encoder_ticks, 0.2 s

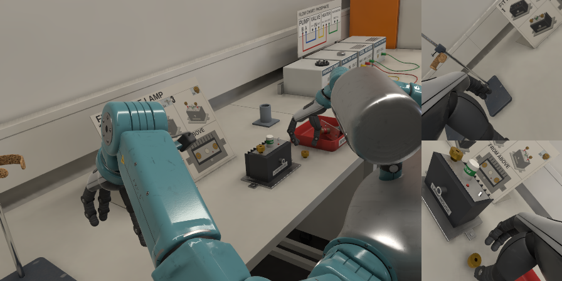R joints 138 80 -102 107 94 -69 10, 539 -385 56, 0 0 -100, 95 32 0, 38, tips 15 20 125, 24 73 125, 7 73 125. L joints 38 119 18 107 117 -81 23, 429 398 232, 0 0 -100, -100 0 0, 96, tips 15 12 123, 21 -106 124, 4 -106 125. Torso joints 140. Base. Camera -79 705 603, 63 -67 -39, -75 -65 -10
3621,2961,883,3271,3122,1260,2161,38,15,20,125,24,73,125,7,73,125,2481,3407,2247,3261,3378,1121,2313,96,15,12,123,21,-106,124,4,-106,125,140,0,0,2048

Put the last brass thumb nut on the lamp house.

3613,2966,881,3280,3114,1268,2166,38,15,20,125,24,74,125,7,73,125,2481,3407,2247,3261,3378,1121,2313,96,15,12,123,21,-106,124,4,-106,125,140,0,0,2048
